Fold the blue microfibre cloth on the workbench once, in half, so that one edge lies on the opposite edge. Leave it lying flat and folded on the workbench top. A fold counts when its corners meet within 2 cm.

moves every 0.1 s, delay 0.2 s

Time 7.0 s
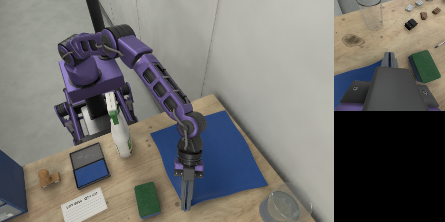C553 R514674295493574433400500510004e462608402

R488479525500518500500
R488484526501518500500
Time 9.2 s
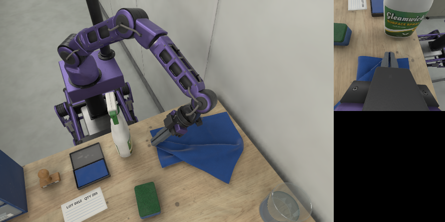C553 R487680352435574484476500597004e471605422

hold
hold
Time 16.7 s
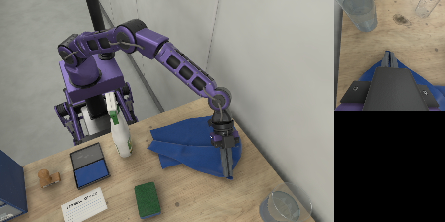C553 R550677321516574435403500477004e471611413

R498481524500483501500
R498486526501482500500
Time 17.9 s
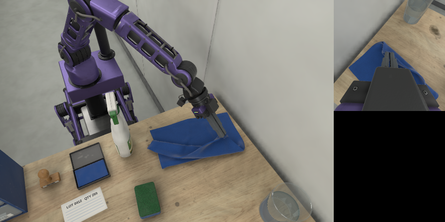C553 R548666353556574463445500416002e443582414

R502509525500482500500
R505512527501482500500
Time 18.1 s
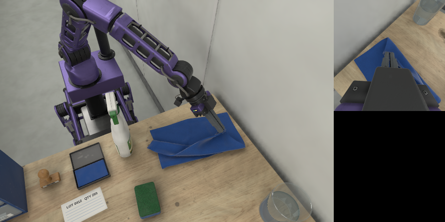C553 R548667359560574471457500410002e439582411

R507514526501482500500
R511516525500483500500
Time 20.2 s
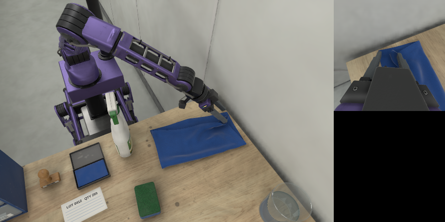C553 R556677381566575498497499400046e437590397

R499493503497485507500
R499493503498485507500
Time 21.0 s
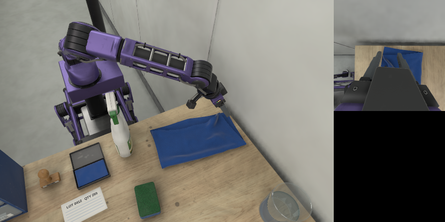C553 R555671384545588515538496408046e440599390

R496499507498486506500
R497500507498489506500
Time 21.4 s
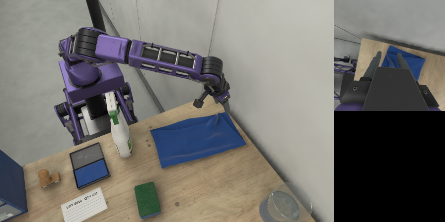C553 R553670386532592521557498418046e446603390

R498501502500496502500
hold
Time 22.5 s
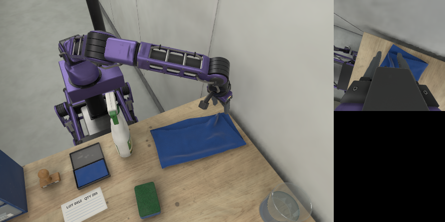C553 R552675387523595520567499426046e452607392

R500513499
R500510500498499501460
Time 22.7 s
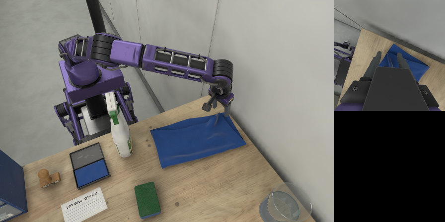C553 R553679387518597517571499429046e456610393

R499505499499500500460
R500501500500500500461
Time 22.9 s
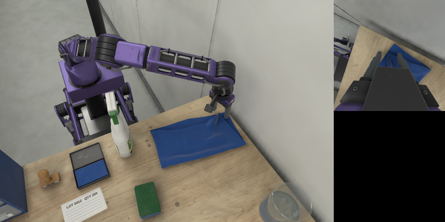C553 R553682387515598515573500431046e458611394

hold
R500500501
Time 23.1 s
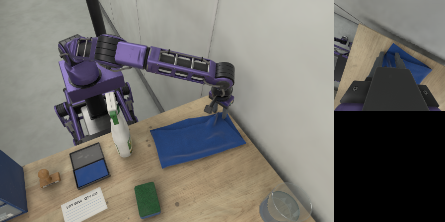C553 R553683386515598514573499432025e458611394

hold
hold
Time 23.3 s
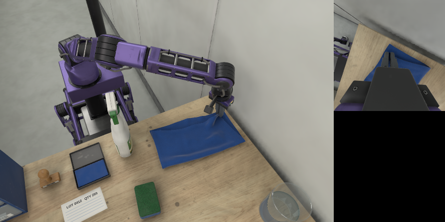C553 R553683386515598515573499432002e458611394

R501499500
R501498500
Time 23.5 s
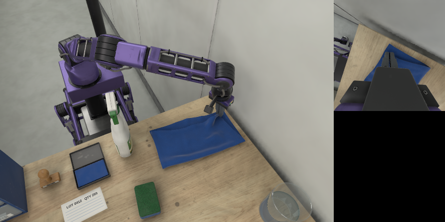C553 R553683387515598515573499432002e458611394

hold
hold
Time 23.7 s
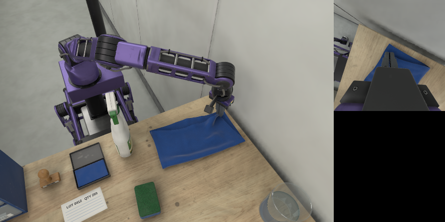C553 R553682386515598515573499432002e458611394

hold
R504495501502503498500
R509492502505507495500
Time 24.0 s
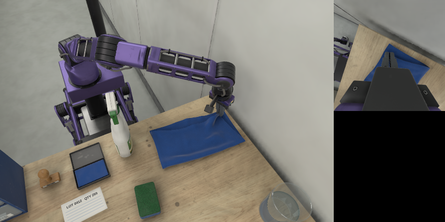C553 R553682387515598515573499432002e458611394

R513494503507509493500e493503492
R515498504508510492500
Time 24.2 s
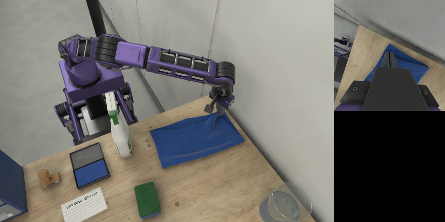C553 R554682387516597516572499430002e458611394

R513503504506508494500
R510505503503504496525
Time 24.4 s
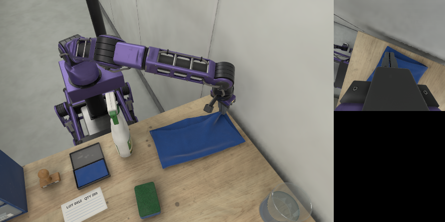C553 R556680388522596519567500426002e457612392

R506503501501502498500
hold
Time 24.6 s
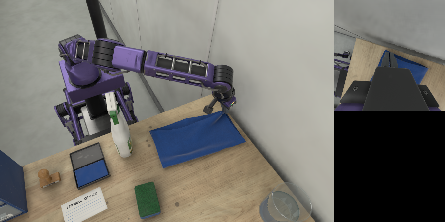C553 R559680389528593522562500422002e456613391

R500498500
R499496500
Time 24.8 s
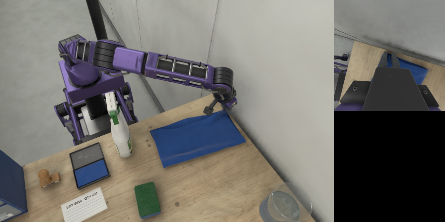C553 R561681389529593523561500421019e456614391

R498488500
R496479501
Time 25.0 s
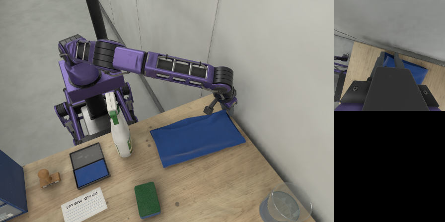C553 R561681389530593523561500421027e456613391

R492467502
R488459504500500500532
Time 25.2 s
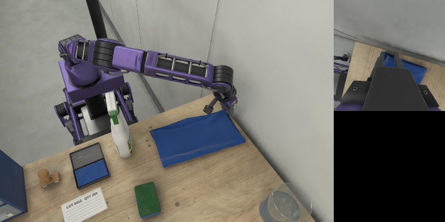C553 R560679389530593523561500421027e456612391

R484455506
R481456509
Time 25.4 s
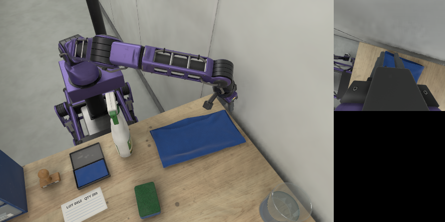C553 R559672389530593523561500421027e454609392

R479460509
R481466510
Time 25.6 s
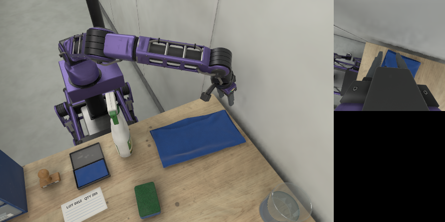C553 R556663390530593523561500420046e450604393

R484475507e485487503
R488483505
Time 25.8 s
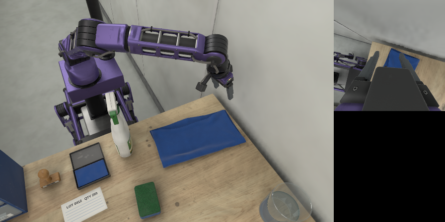C553 R551654392530593522561500420059e446598395

R494491503
hold
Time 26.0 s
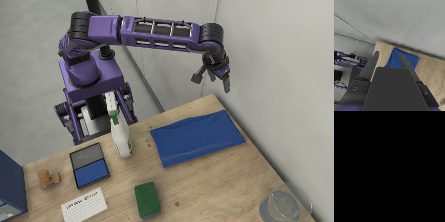C553 R547648394530593522561500420059e442594396

R500500500
hold
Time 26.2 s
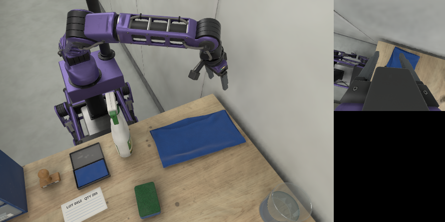C553 R546646395530593522561500420059e441593396

hold
hold
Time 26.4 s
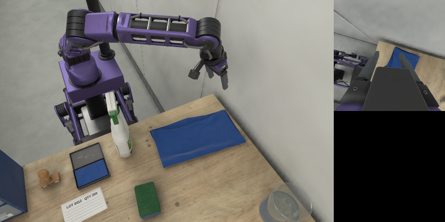C553 R546645395530593523561500420059e441593396

hold
hold
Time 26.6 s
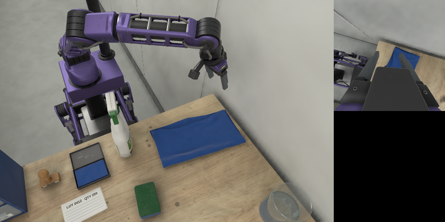C553 R546645395530593523561500420059e441593396

hold
hold
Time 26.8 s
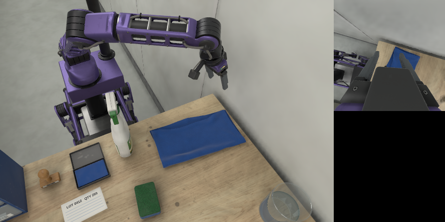C553 R546646395530593523561500421059e441593396

hold
hold
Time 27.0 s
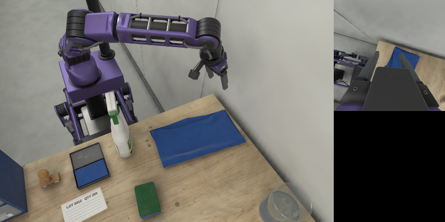C553 R546646395530593523561500421059e441593396

done
